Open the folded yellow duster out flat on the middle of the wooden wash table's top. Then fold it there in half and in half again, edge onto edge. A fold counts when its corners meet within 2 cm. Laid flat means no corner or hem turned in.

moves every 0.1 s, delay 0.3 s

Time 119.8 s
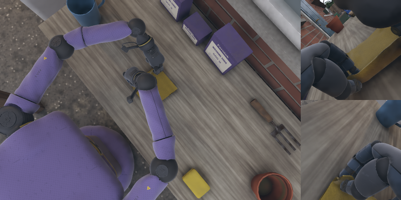C583 R479752302510599488437516576000t516525605i526539606m507539606e507706219 L503753316517596478439528575000t517475605i526460606m507460606e413721328

R501498498
R501498497 L501498497
hold
hold
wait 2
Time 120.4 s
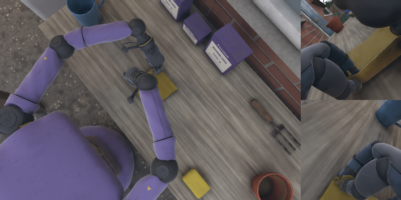C583 R479752301510599488437515576000t516525605i526539606m507539606e507706219 L503753316517596479439527575000t517475605i526460606m507460606e413721328

Ri500494496 L499499499501500500500t501489497
R499499499501500501500t501508498i500499498m500502499 L499498500502500501500t500491498i500501498m500499499
Rt501505499i500508500m500509500 L498498500502500502500t500495499i500492500m500491500
R499499499501500501500t500502501i500513501m500513501 L498498500502500502500t500498500i500487500m500487500
R498498500502500501500t500498501i500515501m500515501 L498498501503500502500t500502500i500485500m500485500
R498498500502500501500 L497498501503500502500t499504501
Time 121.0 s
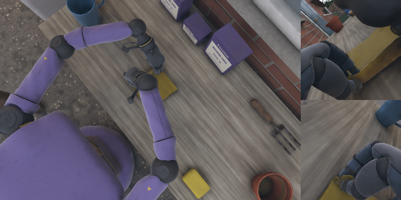C583 R479752302509599489437514577000t516526605i526540606m507540606e508706218 L503753316516597480439526575000t517474605i526459606m507459606e414720328

R498499500501500501500t500495500i500508500m500508500 L496499501502500502500t500506500i500493500m500492500
R498499501501500501500i500504500 L496499502502500502500t500506500i500495500m500495500
R497498501502500501500t500494500i500505500m500505500 L497499502503500502500t500506500i500496500m500496500
R497498501502500501500 L497498502503500502500t500506500i500495500m500495500
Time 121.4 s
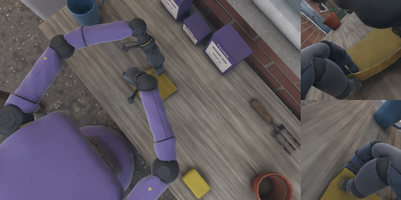C583 R479752302508599491437512577015t516525606i526556607m507556607e508707218 L502753317513598484438521576015t517475605i526444606m507444606e414719328

R497498501502500502500t500494500i500505500m500505500 L496498502502500502500
R497499502 L496498502502500502500t500505500i500495500m500495500
R498499501502500501500t500495500i500505500m500505500 L496498502503500502500t500504500
R498499500502500501500 L496498502503500502500t500505500i500495500m500495500
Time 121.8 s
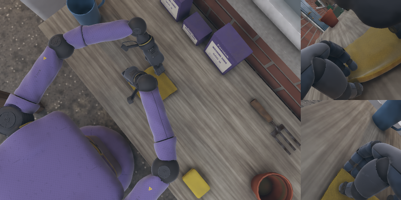C583 R478752303506600493437509577025t516520606i526561607m507561607e508708218 L501753319510599487438517577027t517481605i526438606m507438606e414717328

R499499500502500501500t500496500i500504500m500504500 L497498502502500502500
R498499500502500502500t500496500i500504500m500504500 L497498501502500502500t500504500i500496500m500496500
R499497499 L498497500502500501500
R500495498502501501500t501496500i500503500m500503500 L498495500502499501500t500503500
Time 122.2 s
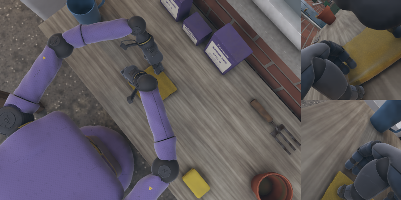C583 R477752305504600495437506577035t516515606i526566607m507566607e508708218 L500753320507599491437512577037t517486605i526433606m507433606e414716328

R499488497502501501500 L498490500502499502500
R499482496502502502500i500502500m500502500 L499484500503498502500t500502500i500498500m500498500
R499478495502503502500 L499480500502496501500e502486498
R502477492502505501500t500498500i500502500m500502500 L497479501502495501500t500502500
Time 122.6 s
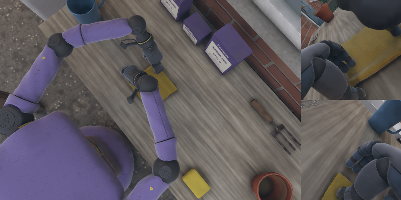C583 R477751305502600498437503578043t517511606i526570607m507570607e509708217 L499752321505600493437508577044t517489605i526430606m507430606e414714328

R508475482501509500500e514481480 L491478504501492501500
R515474472501513501500e521478470 L487477506501489502500i500498500m500498500
R521474464501516501500i500501500m500501500e524476460 L483476508501486501500
R524476460500517500500t500499500 L482477507501484501500t500501500
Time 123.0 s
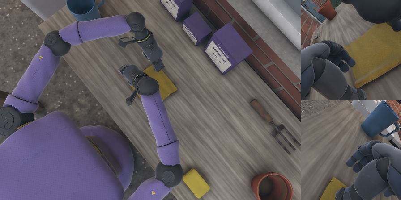C583 R478741301500600501444499583047t517509606i526572607m507572607e513702212 L497743323503600497430505571047t516491605i526429606m507429606e411708329

R525479460500518500500 L480479508501484501500
R525483463500518500500 L481481507501484501500
R525487466500517500500 L482482506500485500500
R525489469499516500500e507488465 L482482506500485500500
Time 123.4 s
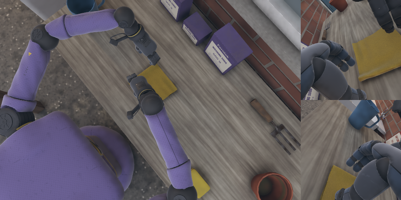C583 R486732287500600502463498593049t517508606i526572607m507572607e523691193 L491734326502600498417503556049t516492605i526427606m507427606e400702332

R524491470499516500500e504488468 L482484506500485500500
R523491471500517500500e503490468 L481484504500486500500
R524493471500517500500 L481486504500486500500
R524492471500517500500 L481485504500485500500
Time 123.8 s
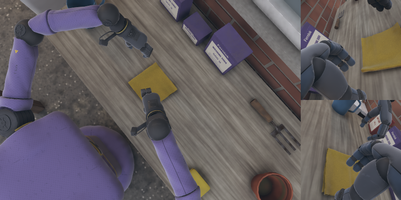C583 R497727273500600502488498599049t517508606i526573607m507573607e526685176 L483727330502600499407502536050t516492605i526427606m507427606e389698334

R523494472499517500500 L481487503500485500500
R523495473500517500500 L481488503500486500500e481492498
R524496473500517500500 L480489503500486500500
R523497475500516500500 L481490502500486500500
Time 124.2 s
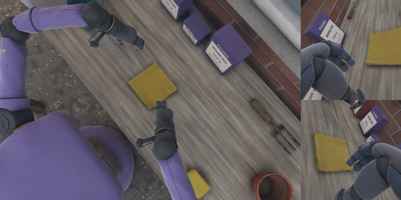C583 R508724260500600502514498599049t517508606i526573607m507573607e527683163 L475721332502600500401502514050t516492605i526427606m507427606e379695334

R513498485499510499500e498497487 L488494501500491500500
R504498494
L499499499
R499499500500500500500
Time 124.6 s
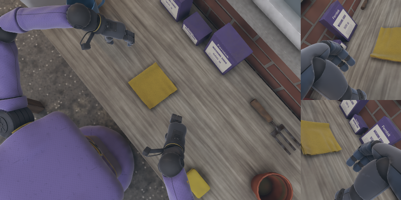C583 R518723250500600502538498593049t517508606i526573607m507573607e526683153 L467717334502600500400502493050t516492605i526427606m507427606e371693333

hold
hold
hold
hold
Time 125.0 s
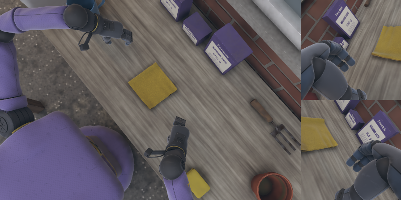C583 R518723249501600501539498592049t517508606i526573607m507573607e526683153 L467717333502600500400502493050t516492605i526427606m507427606e371693333

L499499500
R499499500
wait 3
L507506495500507501500t500499500i500501500m500501500
L515513490500514501500t500498500m500500501
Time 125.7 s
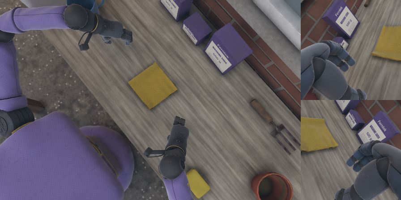C583 R518723250501600501539498592049t517508606i526573607m507573607e526683153 L467717334502600500400502493050t516492605i526427606m507427606e371693334

L518517489500517501500t501494500i500503500m500502500
L518516490500517501500t500498500m500503500
L517516490501517501500t500495500i500504500m500502500e524504500
L517516490501517501500t500499500i500502500m500502500e525504499
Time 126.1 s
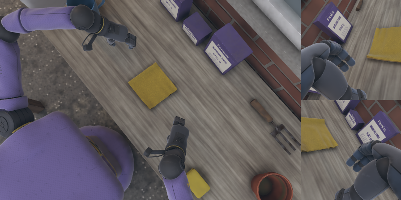C583 R518723250501600501539498592049t517508606i526573607m507573607e526683153 L472723331501600500400501509047t517491605i526428606m507428606e377695334

L516517491501517502500t500496500i500503500e528509499
L517519492501517502500t500501500i500500501
L516517493501517502500t500496500i500503500m500502500
L515517493501516502500t500501500i500500501m500500501
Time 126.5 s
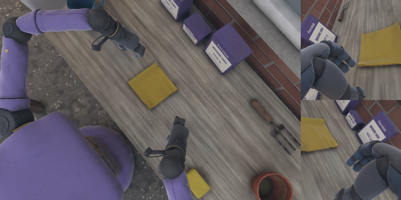C583 R518723250501600501539498592049t517508606i526573607m507573607e526682153 L480730327498600501406498535041t517487605i526431606m507431606e387698334

L515516494501517502500t500496500i500503500m500502500
L516517495502517503500t500501500i500501500m500501500
R499499499 L516517496503517503500t500495499i500504499m500502499
L515517496503517503500t500499500i500501500m500501500
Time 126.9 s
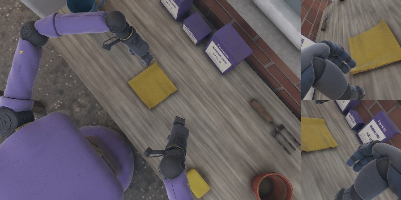C583 R518723250501600501539498592049t517508606i526573607m507573607e526682153 L487738325495600503418495557038t517486605i526432607m507432607e400703332

L511516496503513502500t500501500
L506514497502508501500
L501512499501504500500e509505497
L500510499e505502498
